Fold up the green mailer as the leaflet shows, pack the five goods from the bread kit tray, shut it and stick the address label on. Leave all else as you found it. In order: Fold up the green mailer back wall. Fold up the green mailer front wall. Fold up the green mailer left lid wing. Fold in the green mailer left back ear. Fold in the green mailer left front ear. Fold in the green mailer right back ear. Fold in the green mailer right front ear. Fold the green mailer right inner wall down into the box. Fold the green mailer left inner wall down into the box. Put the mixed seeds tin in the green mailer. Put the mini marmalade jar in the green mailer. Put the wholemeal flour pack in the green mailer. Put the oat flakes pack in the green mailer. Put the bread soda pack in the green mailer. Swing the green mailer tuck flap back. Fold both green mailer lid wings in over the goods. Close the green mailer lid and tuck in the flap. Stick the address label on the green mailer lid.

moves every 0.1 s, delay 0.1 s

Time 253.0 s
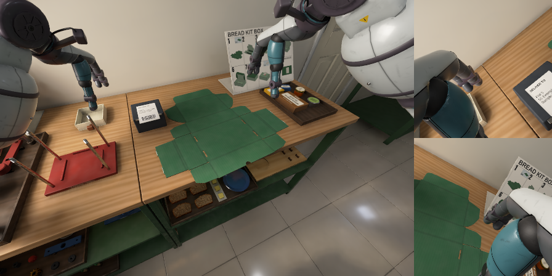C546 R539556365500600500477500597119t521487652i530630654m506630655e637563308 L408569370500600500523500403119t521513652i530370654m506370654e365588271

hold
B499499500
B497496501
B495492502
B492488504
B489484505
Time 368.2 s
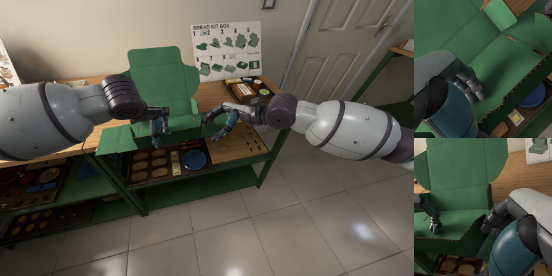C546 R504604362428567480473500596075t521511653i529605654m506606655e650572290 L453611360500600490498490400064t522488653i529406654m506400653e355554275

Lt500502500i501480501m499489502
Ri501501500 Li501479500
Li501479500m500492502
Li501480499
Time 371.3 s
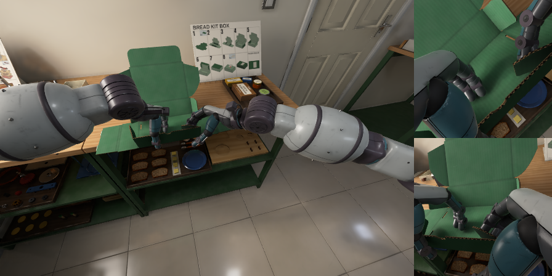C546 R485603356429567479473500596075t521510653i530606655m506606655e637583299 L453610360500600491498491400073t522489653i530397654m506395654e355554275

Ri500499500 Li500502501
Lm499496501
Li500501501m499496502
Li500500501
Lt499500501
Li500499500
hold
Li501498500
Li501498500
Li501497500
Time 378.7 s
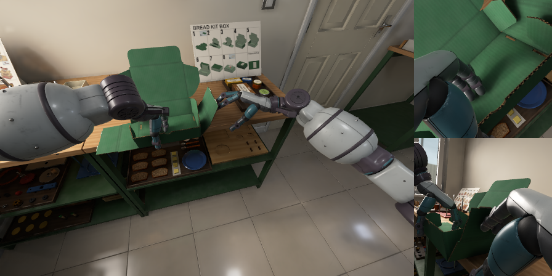C546 R516599376427567484434439544076t522516656i529608658m506617655e636600286 L453611360500600491498491400075t521489653i530394654m505394654e355554275

R484489512510491495500t500509498i500495499m500495499 Lt500500499m500498501
R483490512510490495500t500504499i500498499
R482490512510490495500t500506498i500496499m500495500 Li500506500
R481491510510490495500t499485498i500502497m500494500e480493528 Li500506501
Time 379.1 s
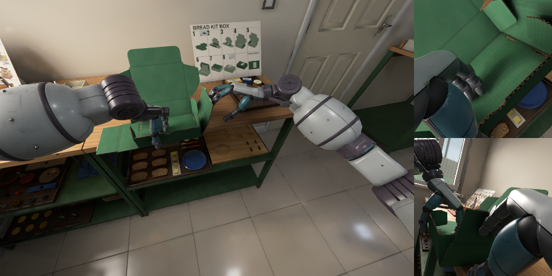C546 R510595381434573484426438526062t522524655i529601657m506612654e628600297 L453611360500600492498492400075t521490653i530394654m505394654e355554275

R481491509509490495500t499489498i501503497m500491500
R481492507509490496500t500487499i501507497m500496500 Lt500500501
R480494506508490496500t500497499m500497500 Lm501498501
R479495506509490495500t500497500i500507499m500502500
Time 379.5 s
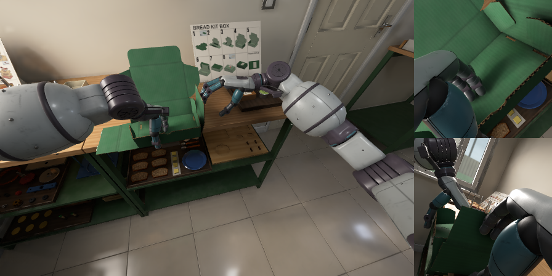C546 R504592383440578486420440509072t521512653i530604654m506605654e621598305 L453610360500600492498492400075t521490653i530395655m505394654e355554275

R478495505508489494500t500501500i500501500m500499500 Lt500499500
R478496503508490494500i500499501 Lt500498500
R479498502508490493500t500501500i500497501m500499500 Lm501499501
R479500500508492491500t500504500i500495501m500497500
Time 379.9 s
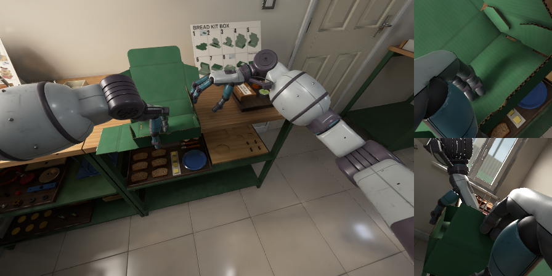C546 R495590384449585487415448489072t521512653i530604654m506604654e610594317 L453610360500600492498492400075t521490653i530395655m506394655e355554275

R478500500507493490500i500497500m500499500 Li499505500
R478503499505495489500t501511500i499493500m500496500e484483519
R478505498504497487500t501519498i499488499m500493499
R479508497504499486500t501521497i499487499m500491499
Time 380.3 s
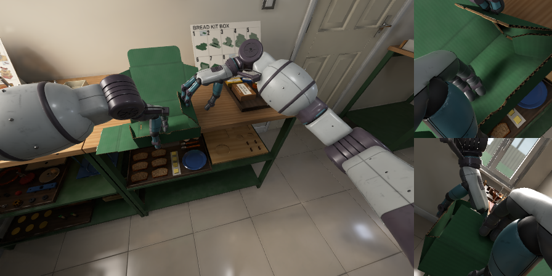C546 R487590384463593490410462478055t522522653i530596654m506600654e603588324 L453610360500600492498492400075t521490653i530395655m506394655e355554275

R481510497504500486500t501524495i500484497m500489498 Li499505499
R486512498504500487500t501514497i500488498m500491499
R490511499503500489500t499488502i501505501m500499501
R494509500502500493500i501510503m500502502 Li500501500m500500501
